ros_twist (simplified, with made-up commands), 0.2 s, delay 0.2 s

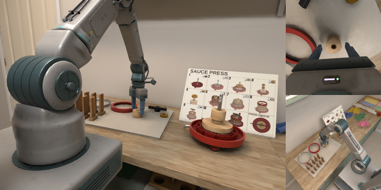R 575 21 49, 0 0 -100, -58 -81 0, 78. Base. Camera -193 -337 344, 89 38 -24, 41 -91 4

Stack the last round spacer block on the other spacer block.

twist: {linear: {x: -0.002, y: -0.002, z: -0.018}, angular: {x: 0.00, y: 0.00, z: 0.00}}
gripper: {position: 0.078}
cmd_vel: {linear: {x: 0.000, y: 0.000}, angular: {z: 0.00}}
